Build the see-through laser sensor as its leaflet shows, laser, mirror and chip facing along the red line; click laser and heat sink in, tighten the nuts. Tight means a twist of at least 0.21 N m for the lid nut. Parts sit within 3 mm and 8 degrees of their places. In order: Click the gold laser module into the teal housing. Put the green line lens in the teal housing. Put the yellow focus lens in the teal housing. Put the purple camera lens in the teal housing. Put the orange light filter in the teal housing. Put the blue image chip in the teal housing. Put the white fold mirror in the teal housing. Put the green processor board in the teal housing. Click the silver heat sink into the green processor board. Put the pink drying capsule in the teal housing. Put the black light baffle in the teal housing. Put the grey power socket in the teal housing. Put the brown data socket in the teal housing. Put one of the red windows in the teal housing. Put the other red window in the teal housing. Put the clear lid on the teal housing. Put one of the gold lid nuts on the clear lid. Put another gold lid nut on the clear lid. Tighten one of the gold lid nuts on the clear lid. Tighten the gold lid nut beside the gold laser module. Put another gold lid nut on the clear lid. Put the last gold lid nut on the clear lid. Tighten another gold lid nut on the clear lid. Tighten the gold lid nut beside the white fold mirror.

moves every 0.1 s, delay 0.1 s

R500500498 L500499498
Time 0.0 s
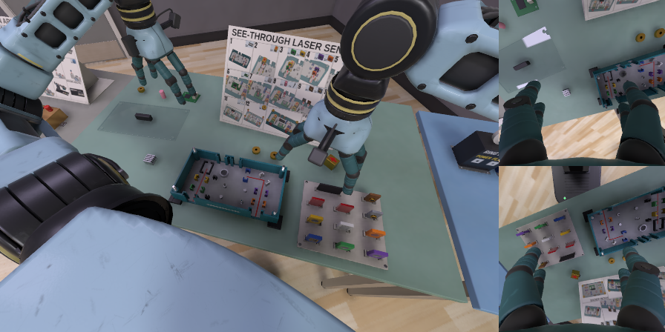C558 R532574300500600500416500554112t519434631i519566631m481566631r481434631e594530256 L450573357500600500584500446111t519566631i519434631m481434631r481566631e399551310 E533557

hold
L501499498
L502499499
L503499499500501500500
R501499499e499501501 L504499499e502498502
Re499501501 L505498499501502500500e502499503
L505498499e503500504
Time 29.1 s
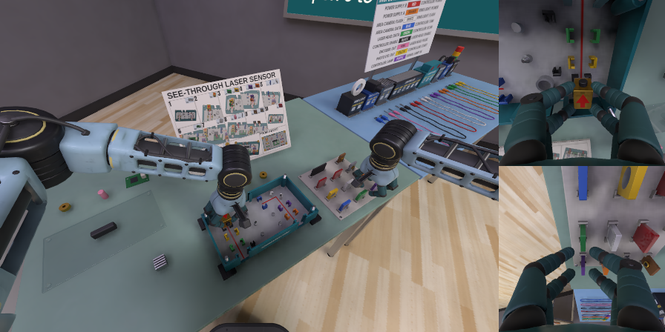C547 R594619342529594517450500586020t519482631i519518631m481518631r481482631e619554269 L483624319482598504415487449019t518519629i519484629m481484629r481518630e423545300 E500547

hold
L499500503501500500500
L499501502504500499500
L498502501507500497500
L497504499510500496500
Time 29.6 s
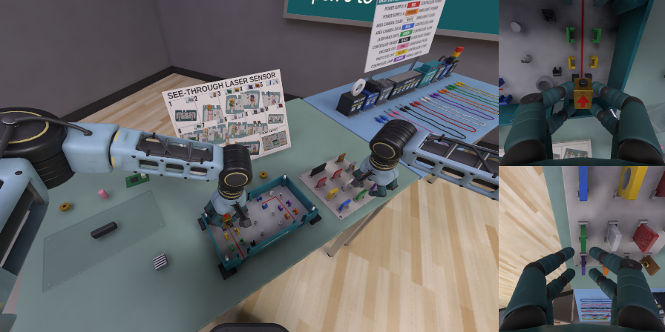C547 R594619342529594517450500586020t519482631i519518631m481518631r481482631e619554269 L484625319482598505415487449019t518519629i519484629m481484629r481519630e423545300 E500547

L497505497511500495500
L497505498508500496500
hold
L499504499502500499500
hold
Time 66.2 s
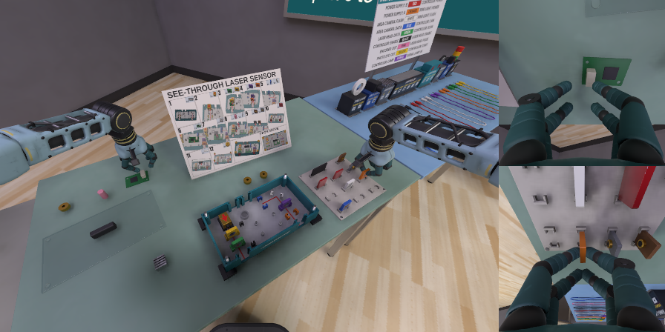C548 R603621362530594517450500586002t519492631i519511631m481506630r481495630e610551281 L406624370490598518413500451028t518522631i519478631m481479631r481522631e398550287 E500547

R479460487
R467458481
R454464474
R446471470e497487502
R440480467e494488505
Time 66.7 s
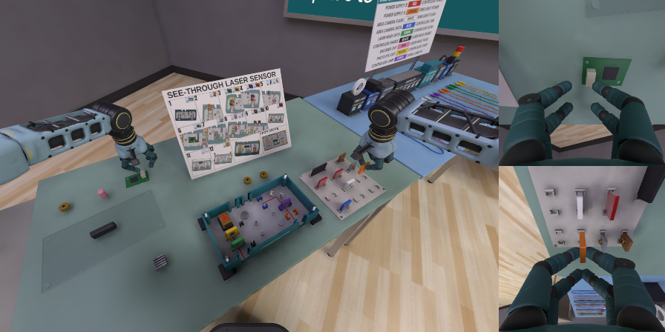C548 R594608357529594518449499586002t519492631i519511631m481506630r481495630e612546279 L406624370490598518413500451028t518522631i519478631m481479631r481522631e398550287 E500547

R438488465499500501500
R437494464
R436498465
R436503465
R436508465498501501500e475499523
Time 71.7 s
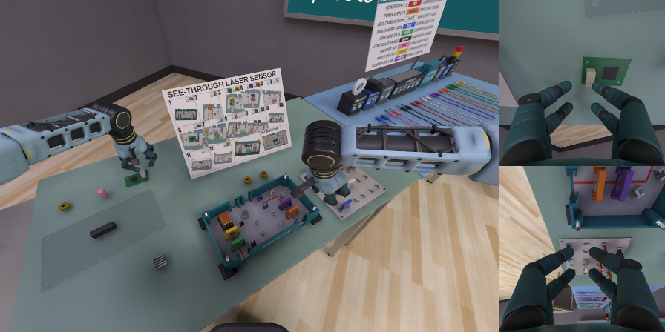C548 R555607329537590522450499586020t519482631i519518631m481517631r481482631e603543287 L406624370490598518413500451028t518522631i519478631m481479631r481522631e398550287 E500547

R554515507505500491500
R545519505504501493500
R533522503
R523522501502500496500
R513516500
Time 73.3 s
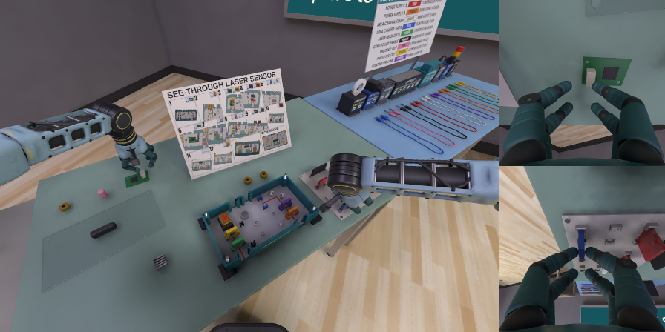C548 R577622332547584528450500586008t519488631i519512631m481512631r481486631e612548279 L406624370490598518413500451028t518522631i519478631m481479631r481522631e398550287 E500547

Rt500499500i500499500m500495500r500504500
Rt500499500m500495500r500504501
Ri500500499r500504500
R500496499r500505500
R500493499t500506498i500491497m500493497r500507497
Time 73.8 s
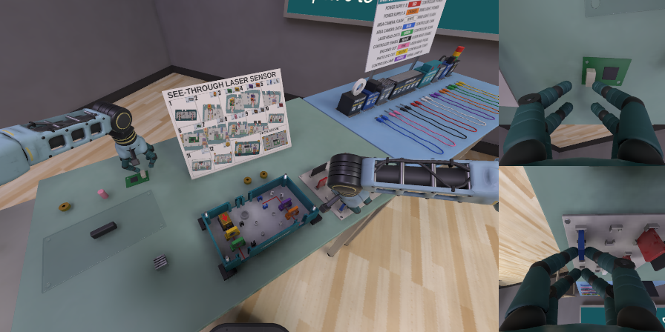C548 R577622332547584528450500586006t519488632i519511631m481506632r481492632e612549279 L406624370490598518413500451028t518522631i519478631m481479631r481522631e398550287 E500547

R500493499t500511495i500483493m500485492r500514492
Rt500515493i500478489m500479487r500520488
Rt500514493r500519489
Ri500479489
hold
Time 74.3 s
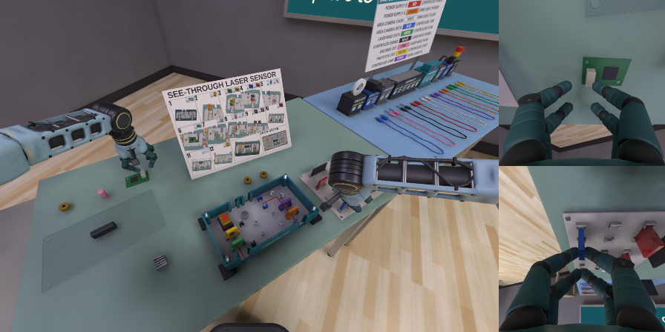C548 R577621332547584528450500586002t519491630i519509631m481504631r481494630e612548279 L406624370490598518413500451028t518522631i519478631m481479631r481522631e398550287 E500547

R500499499t500513494
R498491499500498500500
R495478499500495500500
R484467500500487500500
R470461501500477500500
R454464502500466500500
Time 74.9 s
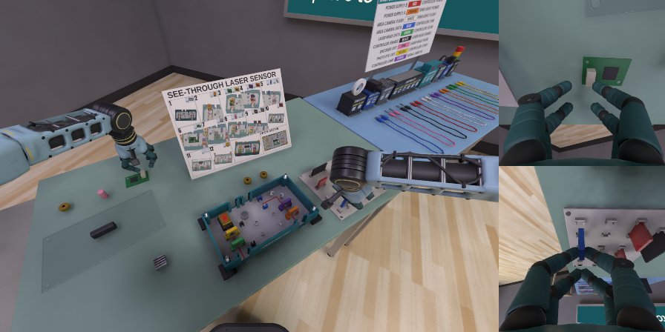C548 R575615332546584530445500584002t519491630i519509631m481504631r481494630e613546278 L406624370490598518413500451028t518522631i519478631m481479631r481522631e398550287 E500547

R442472503500458500500e491485508
R436483503500452500500e489489510
R433492504500448500500e490491510
R432499504500446500500e488495511
R431504504501446501500
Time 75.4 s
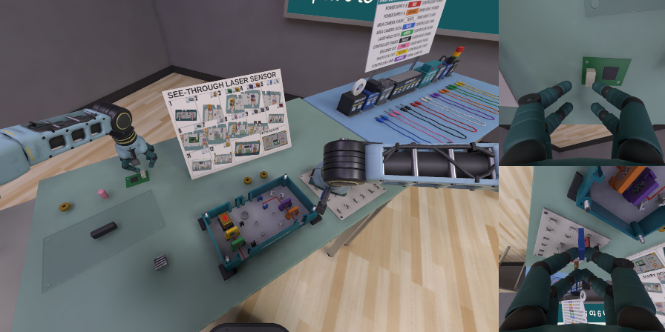C548 R555605334526584548412500547002t519491630i519509631m481504631r481494630e610541280 L406625370490598518413500451028t518522631i519478631m481479631r481522631e398550287 E500547

R431509504501447501500
R432514504501450501500
R437517505500456501500
R445520504500465501500
R456521503500475502500e479508517
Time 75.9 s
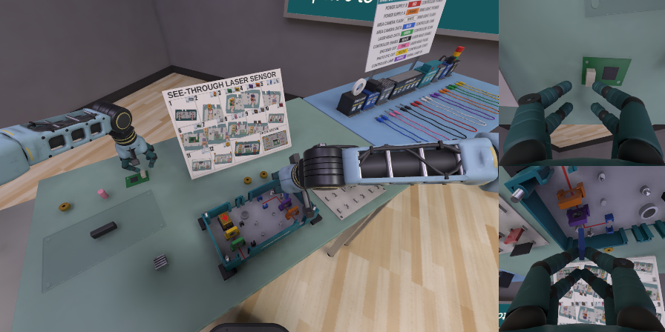C548 R523609336485584552404501470002t519491630i519509631m481504631r481494630e603542287 L406624370490598518413500451028t518522631i519478631m481479631r481522631e398550287 E500547

R468522501500485503500
R480519500
R490512499
hold
R500502499500500501500
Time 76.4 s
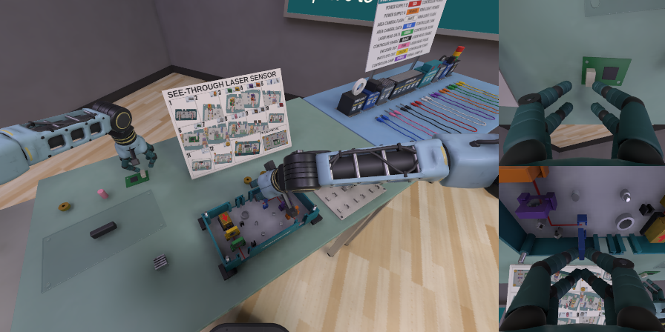C548 R510616337472584547414499450002t519491630i519509631m481504631r481494630e596545292 L406624370490598518413500451028t518522631i519478631m481479631r481522631e398550287 E500547

hold
hold
R501501499501499502500
R502503498503499504500
R502506497
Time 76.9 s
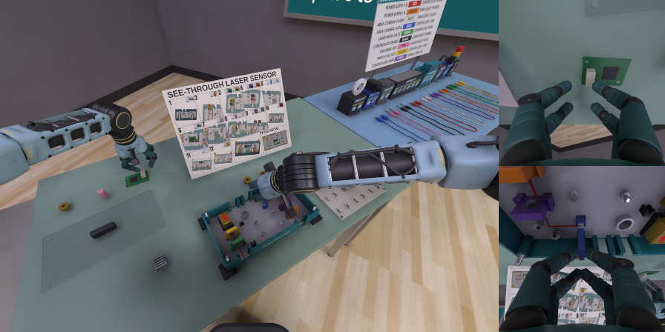C548 R510617337471583547414498449002t519491630i519509631m481504631r481494630e596546292 L406624370490598518413500451028t518522631i519478631m481479631r481522631e398550287 E500547

R502508497
R501507498
hold
hold
Ri500478488
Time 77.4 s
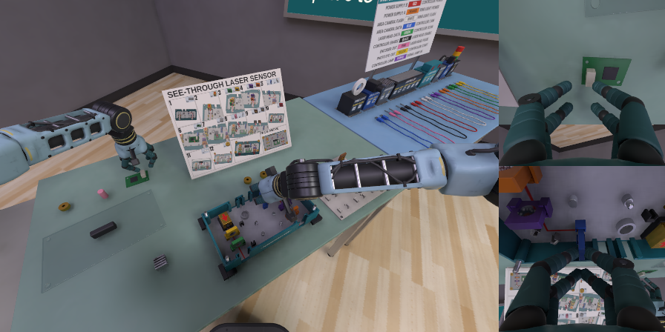C548 R510619337468581549414497449002t519491630i519509631m481504631r481494630e597548292 L406624370490598518413500451028t518522631i519478631m481479631r481522631e398550287 E500547

hold
hold
R501503499
R501507499
R500509499
R500507499t500509496i500483492m500485492r500514493
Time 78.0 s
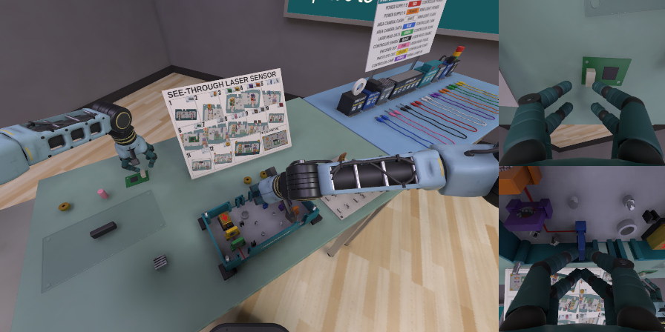C548 R510620337468581549414497449002t519491630i519509631m481504631r481494630e597549292 L406624370490598518413500451028t518522631i519478631m481479631r481522631e398550287 E500547

Rt500503499i500494498m500495498r500505498
R501500499t500499500i500501500m500501500r500499500
R501499499t500497500i500503500m500503500r500497500
R501497499t500495500i500505500m500505500r500495500
R501488499
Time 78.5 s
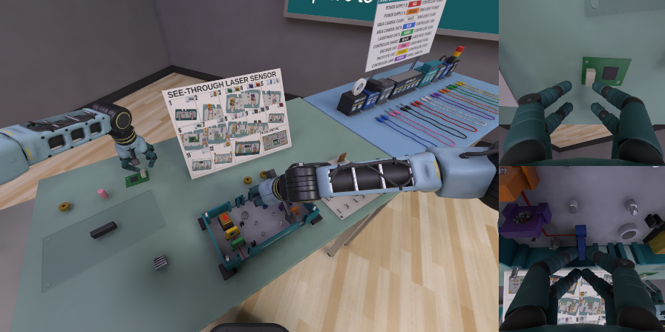C548 R510622337468581549414497449006t518489631i519511631m481506631r481492631e597550292 L406624370490598518413500451028t518522631i519478631m481479631r481522631e398550287 E500547

R502477499t500495500i500505500m500509500r500494500
R510471501501502498500t500497500i500504500m500509500r500494500
R520472503501506497500r500495500
R535478506500515497500e515486488
R547483508498524497500r500498500e517487486
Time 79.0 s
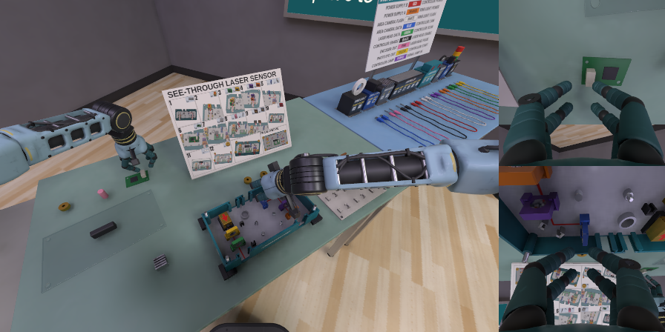C548 R512614337470581550413498450018t518483631i519517631m481516631r481484631e599545290 L406624370490598518413500451028t518522631i519478631m481479631r481522631e398550287 E500547

R557489510496532498500
R561492511495538498500
R563495512495543499500
R564497512495547499500
R565499512495549500500e504499496
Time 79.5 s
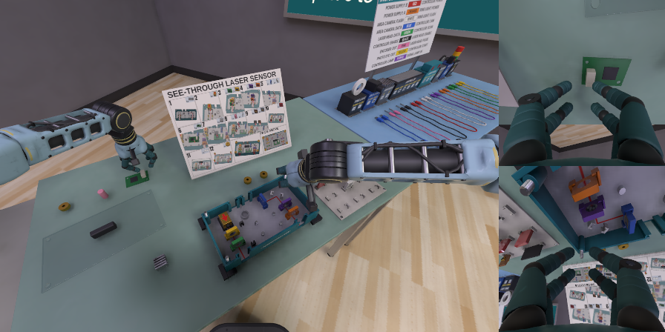C548 R532610341491584554401499485019t518482631i519518631m481518631r481482631e606542284 L406624370490598518413500451028t518522631i519478631m481479631r481522631e398550287 E500547

R565500513494549501500
R565502513494549501500
R565503513495547502500
R565506512496544502500
R563508512497539502500e503505498
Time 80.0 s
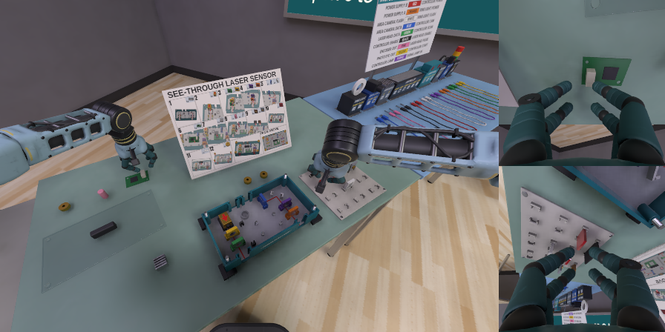C548 R559610347523588541413499550019t518482631i519518631m481518631r481482631e608543282 L406624370490598518413500451028t518522631i519478631m481479631r481522631e398550287 E500547

R556510510498532502500e502505499
R548512509498525501500e502504498
R537515506499515501500
R526516504500508500500
R515512502
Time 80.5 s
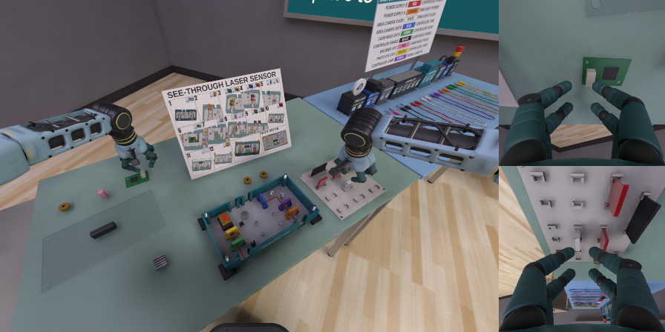C548 R583614352536591522448500585019t518482631i519518631m481518631r481482631e610545281 L406624370490598518413500451028t518522631i519478631m481479631r481522631e398550287 E500547

R507506500
hold
hold
hold
R500506499
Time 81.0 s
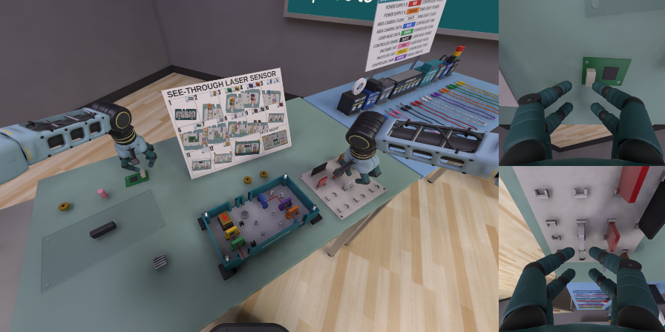C548 R587617352537591521450500587019t518482631i519518631m481518631r481482631e611546280 L406624370490598518413500451028t518522631i519478631m481479631r481522631e398550287 E500547

R500513499t500504500i500495500m500495500r500505500
R500516499
R500514499t500504500i500495500m500495500r500505500
R500509499t500504500i500494500m500495500r500505500
Rt500504500i500495500m500495500r500505500
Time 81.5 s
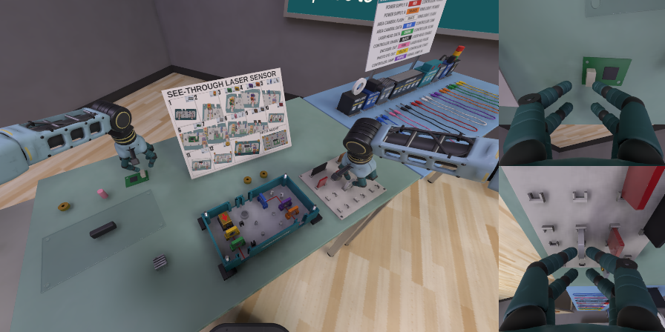C548 R587622352537591521450500587010t518487631i519513631m481513631r481487631e610548281 L406624370490598518413500451028t518522631i519478631m481479631r481522631e398550286 E500547

Rt500504500i500494500m500495500r500505500
Rt500499500i500499500m500495500r500505500
Rt500499500m500495500r500505500
R500499499t500504498i500493497m500496498r500503498
R500496499t500510496i500486493m500489494r500510494
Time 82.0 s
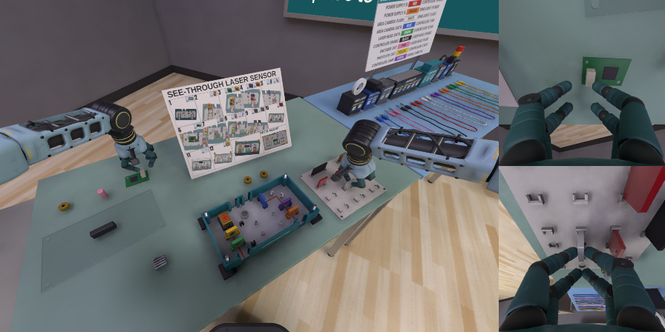C548 R587622352537591521450500587006t518488631i519510632m481507632r481493631e610548281 L406624370490598518413500451028t518522631i519478631m481479631r481522631e398550287 E500547

R500492499t500514494i500479490m500483490r500517490
Rt500514494i500478489m500482490r500518490
hold
hold
R500498499
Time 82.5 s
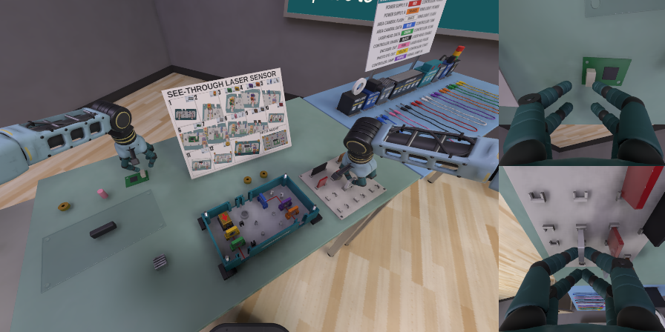C548 R587621352537591521450500587002t518490630i519508631m481505630r481494630e610548281 L406624370490598518413500451028t518522631i519478631m481479631r481522631e398550287 E500547

hold
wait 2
R495488498500501500500
R488477496500504500500
R473468494500509500500
R460467492500514500500e478487520
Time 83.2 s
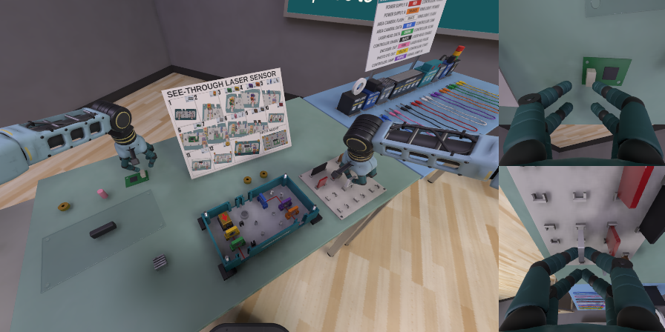C548 R586618352537591521451500587002t518490630i519508631m481505630r481494630e610547281 L406624370490598518413500451028t518522631i519478631m481479631r481522631e398550286 E500547

R448472490500519500500e468486527
R441478489500523500500
R437485488500526500500
R435490487499527500500
R434495486499527500500
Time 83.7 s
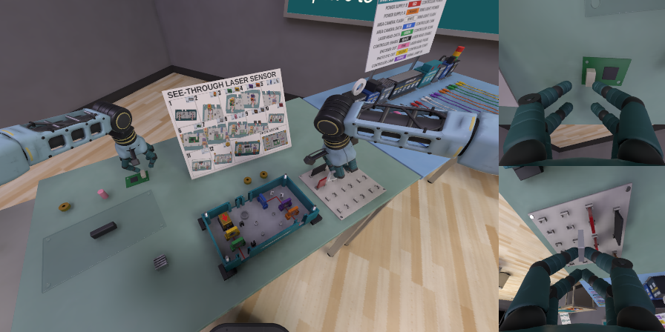C548 R566607348541591511476499597002t518490630i519508631m481505630r481494630e598543290 L406624370490598518413500451028t518522631i519478631m481479631r481522631e398550287 E500547

R434499486500527500500
R436505487500525500500e445509521
R439511488500523500500e445511517
R448517489500519500500e452514512
R458521490501514500500e460514508
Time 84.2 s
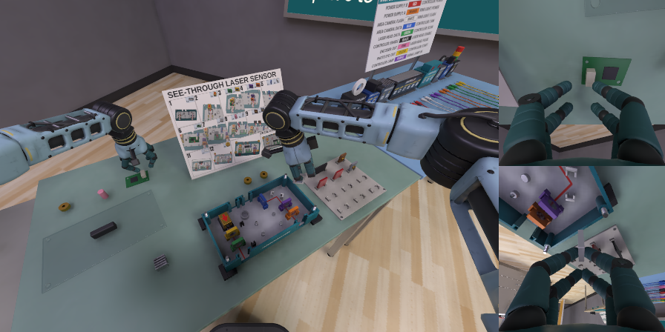C548 R539608343543590494513500599002t518490630i519508631m481505630r481494630e577545300 L406624370490598518413500451028t518522631i519478631m481479631r481522631e398550286 E500547

R472524493502509500500
R483524495503504500500
R492517497
hold
hold
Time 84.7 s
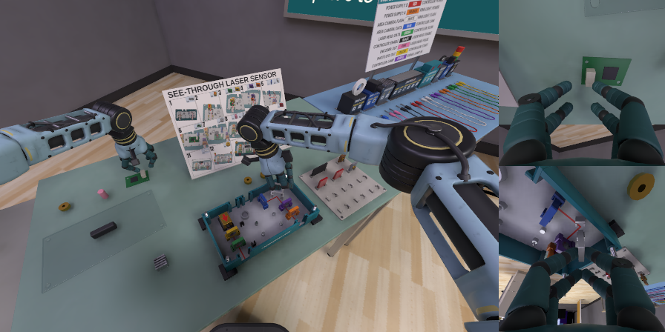C548 R527617340542590490526498597002t518490630i519508631m481505630r481494630e566551302 L406624370490598518413500451028t518522631i519478631m481479631r481522631e398550286 E500547

hold
hold
R501502499
R501504499501499499500
R501507499
R501508499
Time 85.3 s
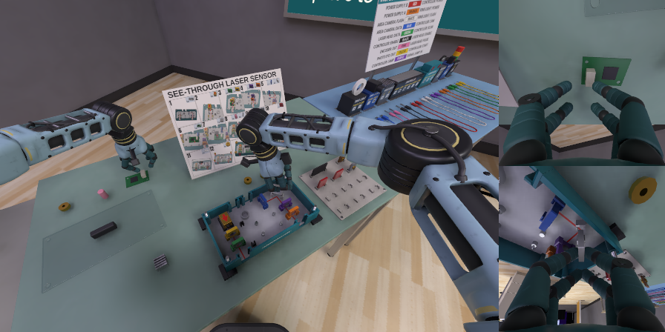C548 R527618340542590491526498597002t518490630i519508631m481505630r481494630e565551302 L406624370490598518413500451028t518522631i519478631m481479631r481522631e398550286 E500547

R501506499
hold
R501501499
hold
hold
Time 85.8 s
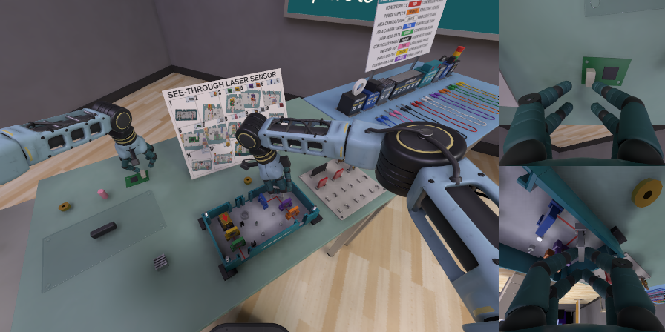C548 R527620340543590492525497597002t518490630i519508631m481505630r481494630e565552302 L406624370490598518413500451028t518522631i519478631m481479631r481522631e398550286 E500547

hold
R501503498t500517492i500473484m500478486r500523486 L495502496500502500500
R501507498t500518491i500472483m500476485r500524485 L490506494500504500500
R501508498i500472482 L490511494
R501507499t500513494i500478488m500482490r500518490 L494513496t500494500i500505500m500505500r500495500
Rt500505498i500492497m500494497r500506497 L499513498t500490500r500490500
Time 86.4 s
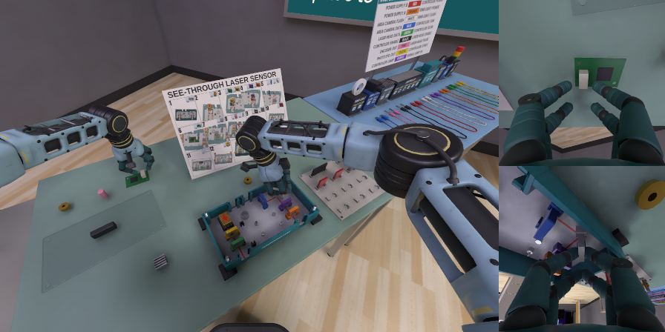C548 R527622340543590492525497597002t518491630i519508631m481505630r481495630e565553302 L403627369491598518411500454027t518522631i519478631m481479631r481522631e397551285 E500547

R501501499t500499500i500501500m500501500r500499500 L501510499t500495500i500505500m500505500r500495500
R501499499t500497500i500503500m500503500r500497500 L502507499t500495500i500505500m500505500r500495500
R501497499t500496500i500504500m500504500r500496500 L501503499i500505500m500505500r500497500
R501487499 Lt500498499i500503499m500504499r500496499
R501478499i500504500m500505500r500496500 Lt500493497i500512495m500511495r500488495
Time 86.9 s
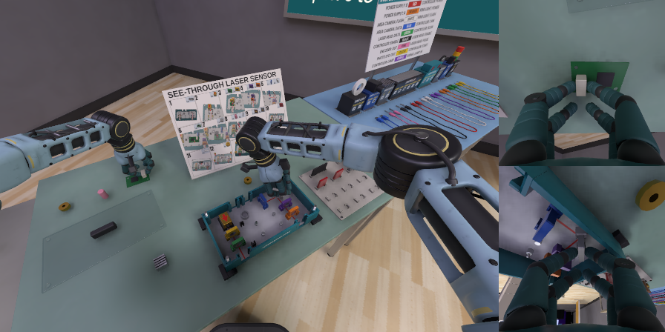C548 R527623340543590492525497597009t518487630i519512632m481509630r481491630e564554302 L403630369491598518411500454012t518513631i519485631m481486631r481513631e397553286 E500547

R501479499m500505500r500496500 Lt500487494i500520491m500518491r500481491
Rm500504501r500496501 L501498498t500485493i500524488m500521489r500479489
Rm500503501r500497501 L501495498t500487494i500522489m500514492r500486492
L501492499t500492497i500515494m500507497r500494497
L501492499t500494498i500511495m500504498r500497498
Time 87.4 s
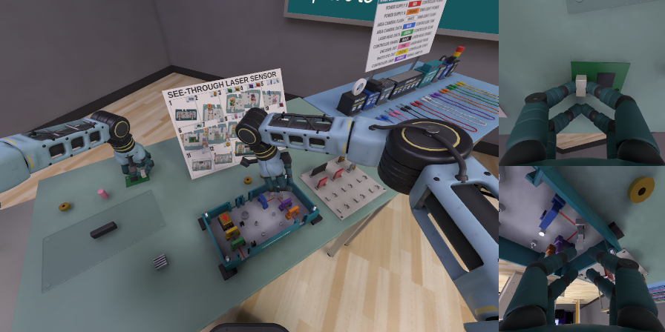C548 R527617340543590492525497597013t518486631i519515632m481514631r481486631e565551302 L403630368491598518411500454008t518511630i519487630m481494628r481505628e397553286 E500547

hold
Rr500499500 Lm500504498
Lr500495498
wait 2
R510490494499499501500 L510489495
R519482488497497503500 L520480491
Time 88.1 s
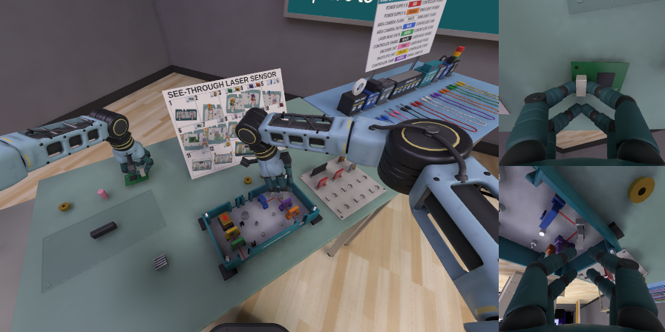C548 R527617340543590492525497597014t518486631i519515632m481515631r481485631e565551302 L403629368491598518411500454009t518512630i519486630m481493628r481506628e397552285 E500547

R534476479498493505500 L535473486e496484495
R545477471499489507500 L546473481t500493497i500513494m500506497r500494497e498482497
R553480466500485509500 L556476477t500491496i500516493m500509496r500491496e502483501
R557482463500482511500 L561480475500499500500t500489495i500518491m500511494r500489494e504486502
R559485462500480512500 L564483474t500487494i500521490m500514493r500486493e508489506
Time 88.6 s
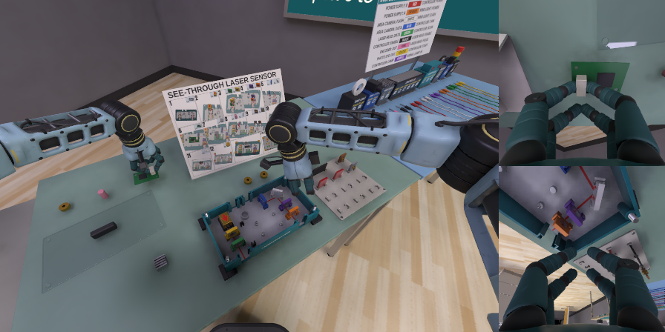C548 R542609331536593496512499599014t518486631i519516632m481515631r481485631e585546298 L419619362490598519411500454008t518511630i519487630m481494628r481506628e395547283 E500547

R560487462499478513500 L565485474t500486493i500524488m500516491r500484491e513489510
R560489461498478513500 L565487474499499500500t500484492i500526486m500518489r500482489
R560491461497477513500 L565488474
R560492461497478512500 L564490474499498499500
R560494462496478512500 L564491474t500485493m500518490
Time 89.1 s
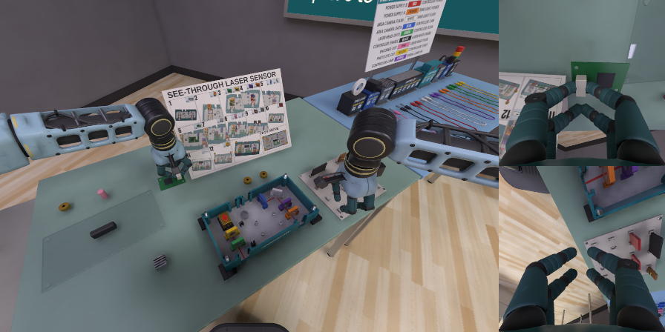C548 R565604317517598504481499598014t518486631i519516632m481515631r481485631e616546274 L445614353490598519412500453008t518511629i519487630m481494627r481505627e399542287 E500547

R560496462496480511500 L564492474e530492518
R558498464495481510500 L564492474500499500500
R552501467496485508500 L564493474500499500500
R545504471496488505500 L564494474
R534509477498493503500 L564496474499499499500e544497517
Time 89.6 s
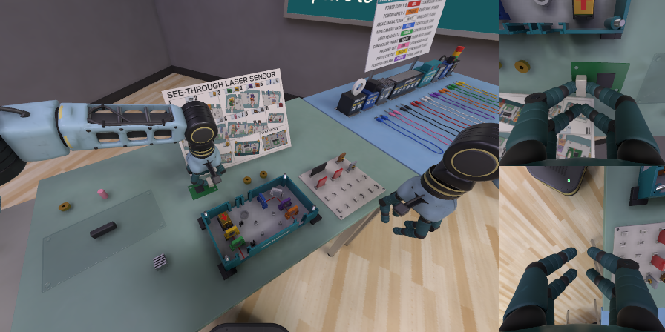C547 R588603303501600502456499590014t518486631i519516632m481515631r481485631e628551240 L472610343489598518413500451008t518511629i519487630m481494628r481505627e411539295 E500547

R524512483 L564498474t500487494i500523488m500514492r500486492e547497515
R514510490499499500500 L564500474500499499500t500489496i500520491m500511494r500489494
R506506494 L563502474500499499500t500487495i500522489m500514493r500486493
L562507474t500485494i500525487m500517491r500483491
L559512475500499499500t500484492i500526486m500518489r500482489
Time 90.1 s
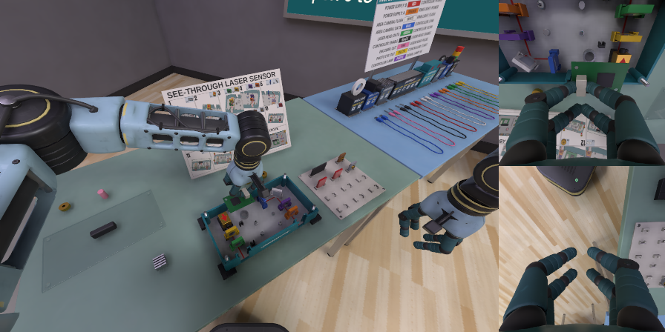C547 R596607297499600500451500587014t518486631i519516632m481515631r481485631e628553228 L498610332489598518414500449008t518511630i519487630m481494628r481505628e430538301 E500547

R499499499 L550519478e546511502
L538525483
L524528489
L513527494
L505519497
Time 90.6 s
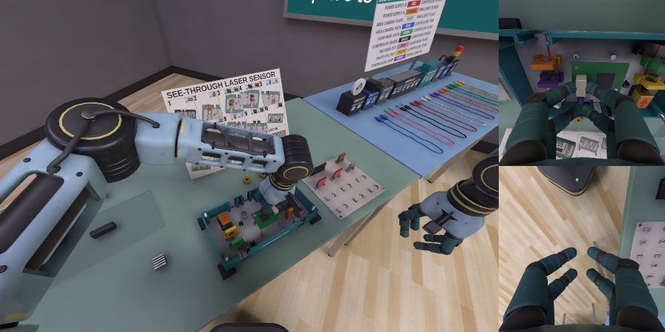C547 R596607297500600500452500587014t518486631i519516632m481515631r481485631e627553228 L515618325489598517414499449008t518511630i519487630m481494628r481505628e448543302 E500547

hold
L499503499t501487494i500523488m500514492r500486492
Lt501493497i500515494m500507497r500493497
Lt500495498i499511495m500504498r500497498
Lm500504498
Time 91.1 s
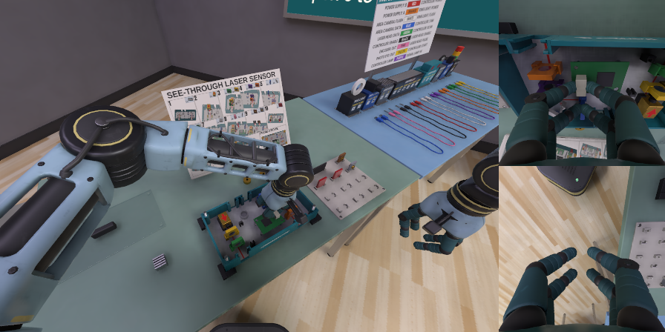C547 R596607297500600500452500587014t518486631i519516632m481515631r481485631e628553228 L517623325490598517414500449008t519511630i519487630m481494628r481505628e450546302 E500547

Lr500496498
hold
R498499499 L497500499
hold
hold
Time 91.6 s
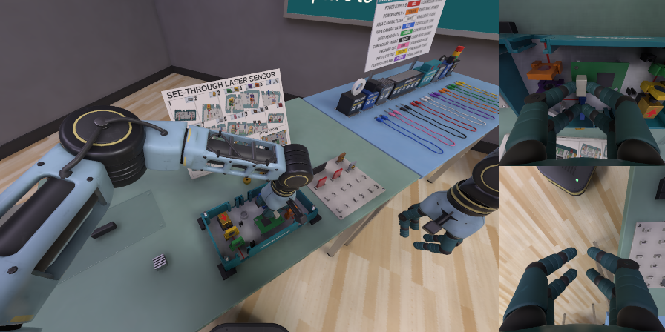C547 R596607297500600500452500588014t518486631i519516632m481515631r481485631e628553228 L517623325490598518414500449009t518512630i519487630m481494628r481506628e450546302 E500547

R498499499
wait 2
L499501499
L498503499
L498506499
L499507499
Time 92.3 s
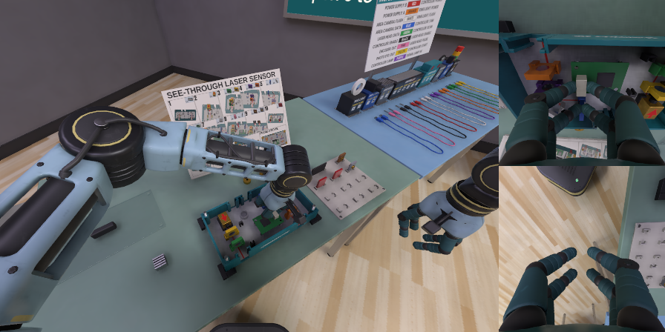C547 R596607297500600500452500587014t518486631i519516632m481515631r481485631e628553228 L516624325490598518414500449009t518512630i519487630m481494628r481506628e450546302 E500547

L499508499
L499507499
L499505499
hold
Lt500492497i500513495m500506497r500494497
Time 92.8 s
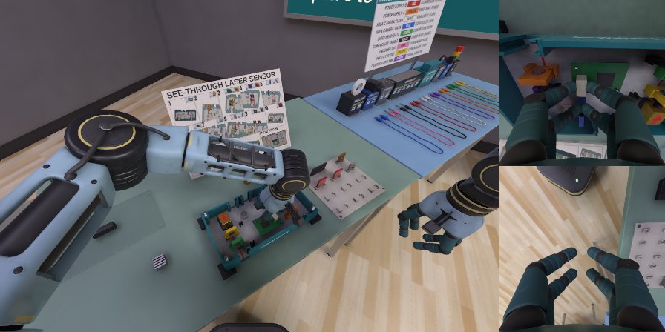C547 R596607297500600500452500587014t518486631i519516632m481515631r481485631e628553228 L516627325490598517414500449009t518512630i519487630m481494628r481506628e450548302 E500547

Lt500491497i500515494m500508496r500491496
Lt500489495i500518492m500511494r500488494
Lt500487494i500521490m500513493r500486493
R494496501500499500500t500487500i500512499m500513500r500488500 Lt500493498i500511496m500507497r500493497
R484489503501498499500t500485500i500514499m500514500r500486500 L499500499t500501500i500499500m500499500r500501500
R470484506501494498500m500512500 L499499499t500503500i500497500m500498500r500503500
R455485509502489497500t500495500 Lt500504500i500496500m500496500r500504500
R443489511503483496500i500502500 L499493499
